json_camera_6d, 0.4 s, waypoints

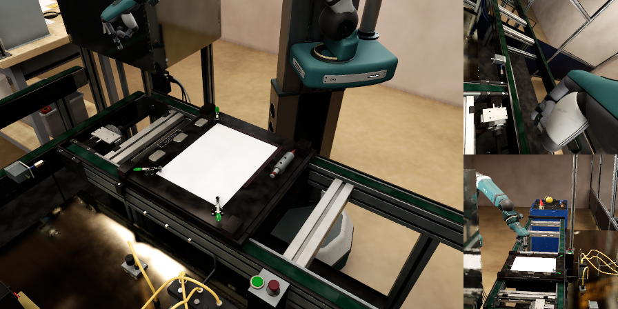R -313 -306 1020, -5 77 64, -98 8 -16, 0, tips 21 44 80, 18 48 125, 6 44 75. Camera 721, -1 -76 -65
{"arm": {"position": [-0.313, -0.306, 1.020], "rotation": [0.174, 0.639, -0.749, -0.984, 0.076, -0.164], "gripper": 0.000, "thumb": [0.021, 0.044, 0.080], "index": [0.018, 0.048, 0.125], "middle": [0.006, 0.044, 0.075]}}

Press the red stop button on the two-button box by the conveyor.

{"arm": {"position": [-0.302, -0.232, 0.948], "rotation": [0.318, 0.610, -0.726, -0.945, 0.139, -0.297], "gripper": 0.000, "thumb": [0.021, 0.044, 0.081], "index": [0.018, 0.047, 0.125], "middle": [0.006, 0.044, 0.075]}}
